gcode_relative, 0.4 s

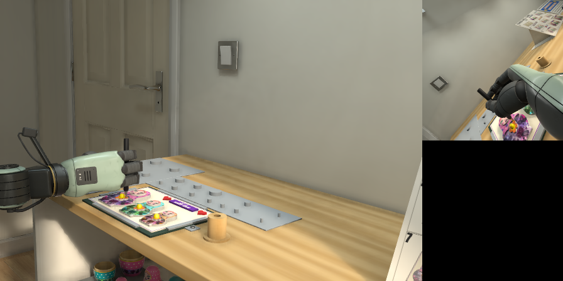R 381 -426 908, 97 22 -8, 23 -96 13, 5, tips 20 43 148, 27 68 149, 5 66 150, -17 64 145. Camera -414 -1090 1140, 86 48 -18, 49 -87 3

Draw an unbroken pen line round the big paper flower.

G91 G1 X0.9 Y-1.5 Z-0.5 A0.0 B0.0 C0.0 S0.0
